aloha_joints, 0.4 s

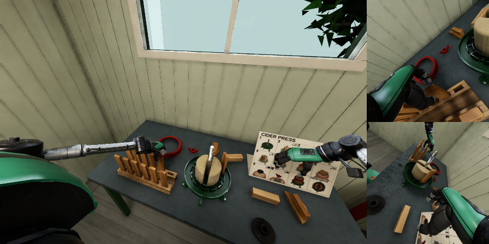R joints 55 32 -40 46 86 -84 -83, 563 -265 271, 0 0 -100, 13 99 0, 65, tips 15 6 124, 21 87 126, 4 87 126, -13 87 122, -27 89 109. L joints 35 69 -67 99 34 -37 55, 464 349 175, 0 0 -100, -100 -5 0, 36, tips 14 -21 124, 23 -72 125, 7 -73 125, -10 -40 66, -21 -39 60. Torso joints 435. Base. Camera 82 35 771, 75 32 -58, 39 -92 0
[0.611, 1.208, -1.163, 1.720, 0.586, -0.650, 0.964, 0.38, 0.014, -0.021, 0.124, 0.023, -0.072, 0.125, 0.007, -0.073, 0.125, -0.010, -0.040, 0.066, -0.021, -0.039, 0.060, 0.965, 0.553, -0.691, 0.810, 1.494, -1.460, -1.455, 0.68, 0.015, 0.006, 0.124, 0.021, 0.087, 0.126, 0.004, 0.087, 0.126, -0.013, 0.087, 0.122, -0.027, 0.089, 0.109, 0.435, 0.000, 0.000, 0.000]

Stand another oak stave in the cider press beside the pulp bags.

[0.602, 1.198, -1.164, 1.706, 0.569, -0.641, 0.972, 0.35, 0.015, -0.024, 0.124, 0.024, -0.070, 0.125, 0.007, -0.070, 0.125, -0.010, -0.040, 0.066, -0.021, -0.039, 0.060, 0.965, 0.552, -0.691, 0.809, 1.494, -1.461, -1.456, 0.67, 0.015, 0.006, 0.125, 0.021, 0.087, 0.126, 0.004, 0.087, 0.126, -0.013, 0.088, 0.122, -0.027, 0.088, 0.109, 0.435, 0.000, 0.000, 0.000]
